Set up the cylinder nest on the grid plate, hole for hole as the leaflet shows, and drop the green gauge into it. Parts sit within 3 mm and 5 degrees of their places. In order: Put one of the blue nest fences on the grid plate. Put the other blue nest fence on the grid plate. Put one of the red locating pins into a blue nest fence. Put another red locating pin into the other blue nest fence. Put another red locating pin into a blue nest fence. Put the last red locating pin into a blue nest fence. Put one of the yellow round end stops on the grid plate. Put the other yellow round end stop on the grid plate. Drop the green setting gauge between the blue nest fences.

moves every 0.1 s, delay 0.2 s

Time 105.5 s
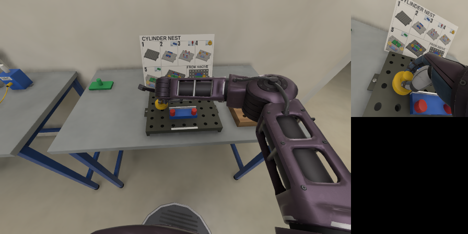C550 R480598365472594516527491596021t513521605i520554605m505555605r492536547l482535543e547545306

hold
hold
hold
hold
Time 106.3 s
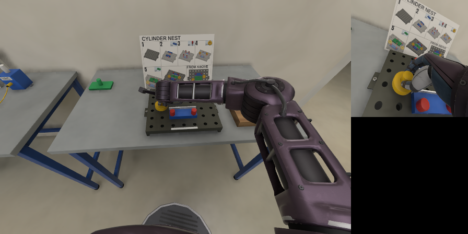C550 R480600365471594517527491596020t513521604i520554605m505555605r491536547l482535543e547546307

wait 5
R500500499501500499500
R500500500502500498500
R500500500502500498500
R500501500
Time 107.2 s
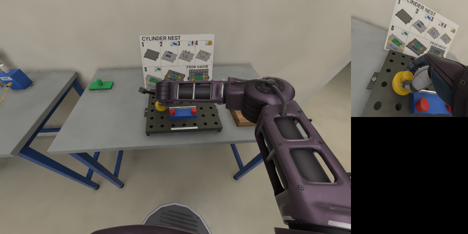C550 R480600365472594517527490596020t513521604i520554605m505555605r491536547l482535543e547546307

R499502499
R499504499
R499505499
R500505499
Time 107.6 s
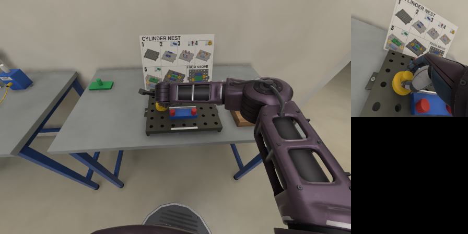C550 R480601365473595519527489596020t513521604i520554605m505555605r491536547l482535543e546547307

R499505499
R499505499
R499505499
R500504499
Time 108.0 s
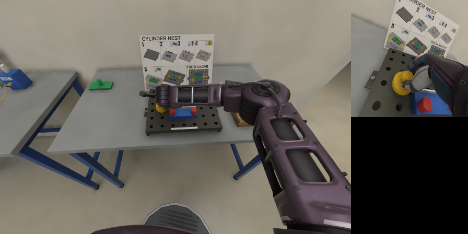C550 R480603365473595518527489596020t513521604i520554605m505555605r491536547l482535543e546548307

R500504499
R500505499
R499504499
hold
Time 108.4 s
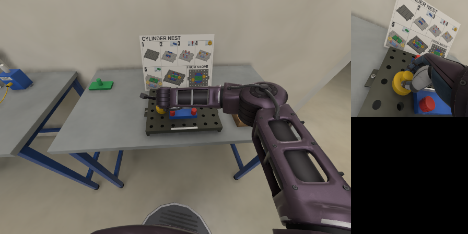C550 R481605365473595519527489596020t514521604i520554605m505554605r491536547l482535543e546550307

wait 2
Rt500510498i499495499m500495499
Rt499500500i500499500m500499500
Rt500498500i500502500m500502500
Rt500496500i500504500m500504500
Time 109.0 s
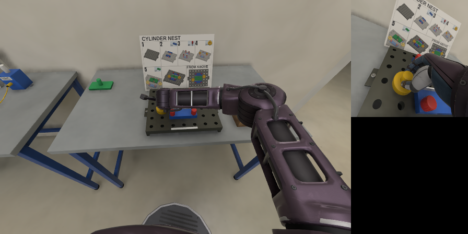C550 R480606365473595519527489596021t513521604i520554605m506555605r491536547l482535543e546550307

Rt500494500i500509500m500509500r500500501l500500501
Rt500494500i500508500m500508500r501497503l500499503
Rt500498500m500505500r500499504l500499502
R500499499r500498504l501498504
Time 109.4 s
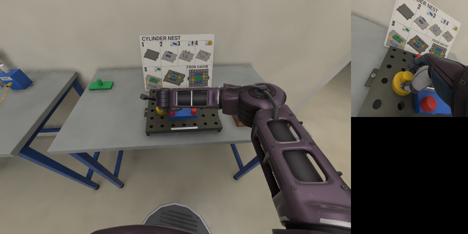C550 R480606365473595519527489596030t513517604i520558605m506559606r491536547l482535543e546550307

R500492499t500492500i500509500m500509500r500500505l500500503
R500482499
R509472500501503500500r500500503l500500501
R522466501501505500500l501500501
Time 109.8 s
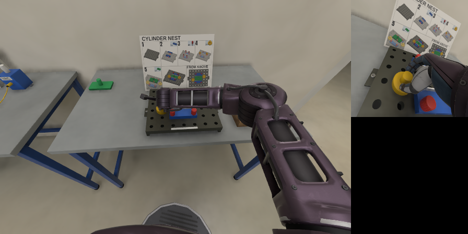C550 R481605365473595519527489596040t513513605i520565605m506566606r492534552l482533547e546550307

R538472502500507500500e527478494
R548482503500508500500r500500501l500500501
R553491504500509500500
R555496505500509500500
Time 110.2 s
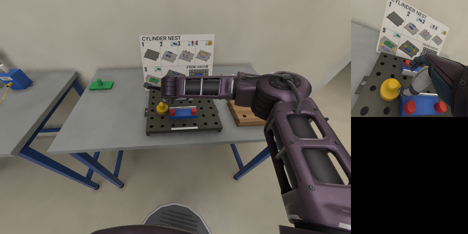C550 R490593366475594521533488594054t513506604i520572605m506573606r492534555l482534549e553542305

R555499505500510500500
R554500504500510500500
R554500504500511500500
R554499504500511500500
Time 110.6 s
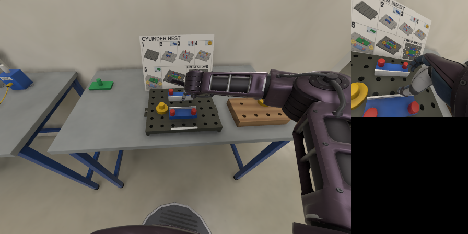C550 R512591368477594524545488588054t513505604i520572605m506573606r492534556l482533549e568540300

R554499504500511500500
R555499505501511500500
R554500505501511500500
R554500504500511500500
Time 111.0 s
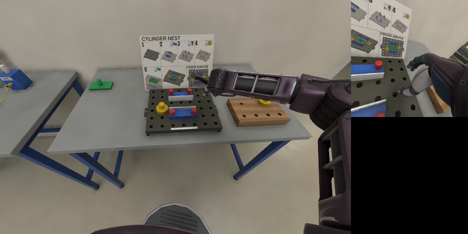C550 R535591370480594528558489580054t513505604i520572605m506573606r492534556l482533549e580540294

R554500504500511500500
R554499504501511500500
R555499504501511500500e513501488
R554499504500510500500e510499490
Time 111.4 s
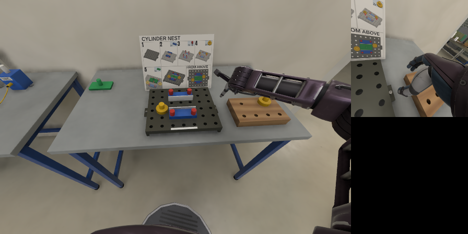C550 R558591373484594531570488570054t513505604i520572605m506573606r492534556l482533549e588541288

R554499505500510500500
R554499505501510500500
R554499504501510499500
R554499504501509499500
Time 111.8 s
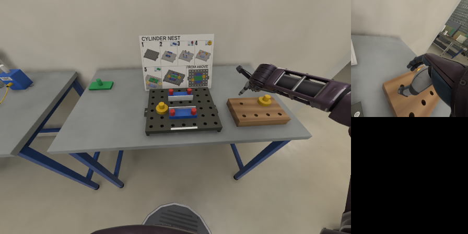C550 R582591375489594533580489559054t513505604i520572605m506573606r492534556l482533549e592541283

R551500504501508500500
R546501504501507500500
R533503503500505499500
R516506501500502499500
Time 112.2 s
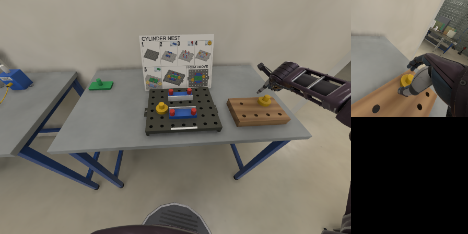C550 R605592377493593535587488548054t513505604i520572605m506573606r492534556l482533549e593544283

R504505500
hold
hold
hold
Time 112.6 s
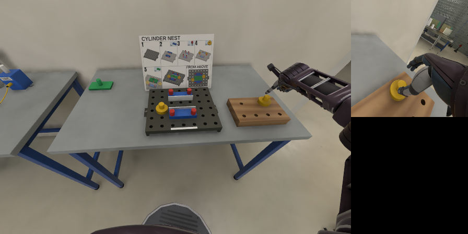C550 R614594378495593535589488545055t513505604i520572605m506573606r492534556l482533549e592546284

hold
hold
hold
R498499500
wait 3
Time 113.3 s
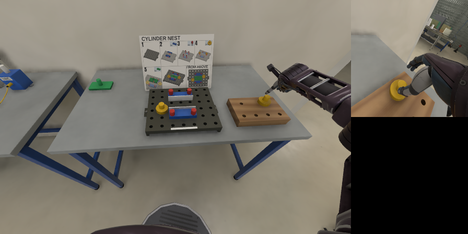C550 R614594378495593536589488544055t513505604i520572605m506573606r492534556l482533549e592546284

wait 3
R499508499t500506500i500495500m500495500l501499501
R498517498
R498523499m500495500
R498523499t500505500i500495500m500494500
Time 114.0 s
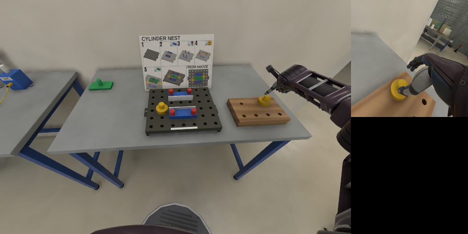C550 R614596378495593535589488545050t513508604i520570605m506570606r492534556l482533550e592547284

R499518499i500495500m500494500
R499513499t499504500i500495500m500494500
R499506499t499504500i500495500m500494500
R498502499t500504500i500494500m500494500
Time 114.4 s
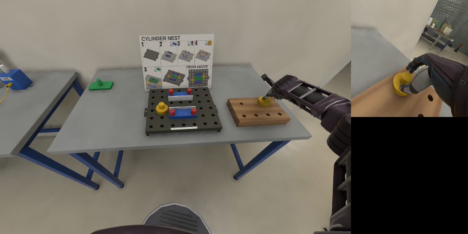C550 R614605378495593536589488545038t513514604i520564605m506563606r492534556l482533550e591552285

Rt500504500i500494500m500494500
R499499499t500504500i500494500m500494500
Rt500504500i500494500m500499500
Rt500505500i500494500
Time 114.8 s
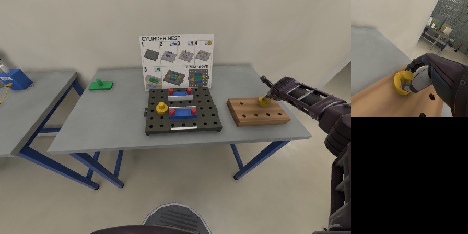C550 R614606378495593536589488544027t513518604i520557606m506557606r492534556l482533550e591553285

Rt500503499i499497499m500496498
Rt501510498i499494498m499492498r500500498l500501498
Rt501514496i498492497m499491497l501500498
Rm500493498r500500497l501500498
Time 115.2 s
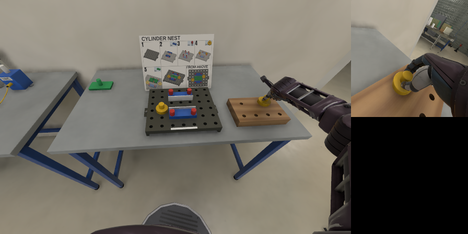C550 R614606378495593536589488544023t513520605i520555606m506555605r492534556l482533550e590553285

Rt501515496m500492497l501500498
Ri499492497r500500498l500500498
Rt501515496r500500498l500500498
R498494499t501516496i499491498r500500498l500500498
R498484499i499491498r500500498
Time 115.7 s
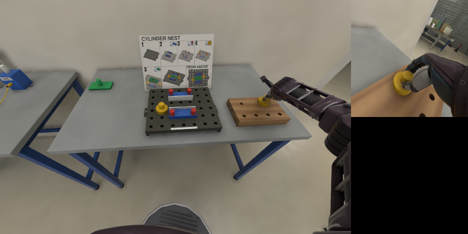C550 R614606378495593536589488544021t513520604i520554605m505554606r492534552l483533547e590553285

R494473500t502517496m500491497r500500498l500500498
R487463499500498500500t502517495i499491497r500500498
R473464499500495500500t502519494m499490496r500501498l500501498
R458473500500494500500t502521494i498490497m499490496
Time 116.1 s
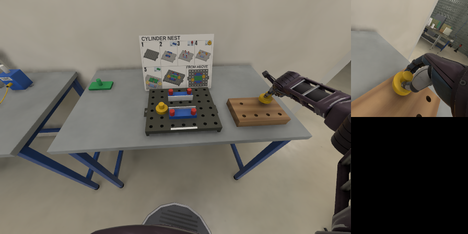C550 R613599378495593536589488545021t512520604i520554606m506554606r492533550l482533545e591550285

R447485501499493501500r500501499
R441492501499492501500r500501499l500501500e493488506
R440496501499492500500e491492507
R442498500499492500500e489494509
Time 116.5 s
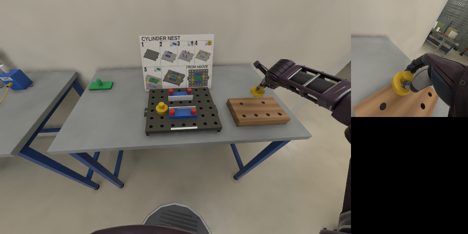C550 R595590379491593535584489553021t512520604i520554606m505554606r492535548l482534543e592543284

R442499501499492501500
R441499501500491501500t502520494r499501499
R442499501500491500500
R441499501500491500500
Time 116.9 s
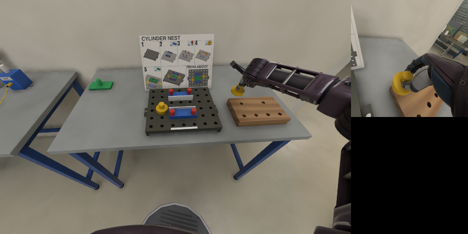C550 R571589379487594532578489562021t512521604i520554606m505554606r492535548l482535543e587540288

R441500501499492501500
R441502500499492501500
R445508500499493500500
R451517500500494500500
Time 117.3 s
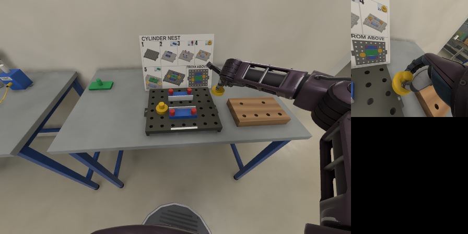C550 R547590380482594530570490571021t512520604i520554606m505554606r491536547l482535543e579540294

R465522500500496500500
R483521500500497500500
R495514499
hold
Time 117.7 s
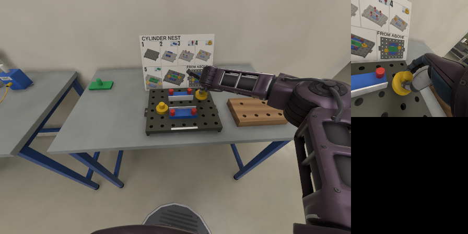C550 R530597380480594528564491576021t512520604i520554606m505554606r491536547l482535543e569543300

R499501499
hold
hold
hold
